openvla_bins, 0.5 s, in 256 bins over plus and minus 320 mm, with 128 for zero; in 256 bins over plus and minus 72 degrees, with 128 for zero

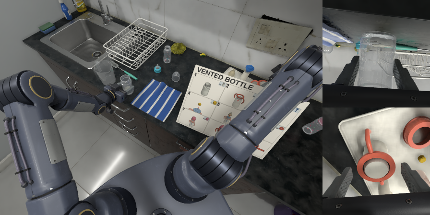R 558 -128 816, -15 33 93, -81 50 -30, 83. L -187 -120 848, 47 -49 73, -86 -44 26, 56. Base. Head -23 59. Camera 716, 0 -51 -86

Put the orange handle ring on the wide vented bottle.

127 130 133 128 128 128 107 128 128 128 128 128 128 107 128 128 128 128 128
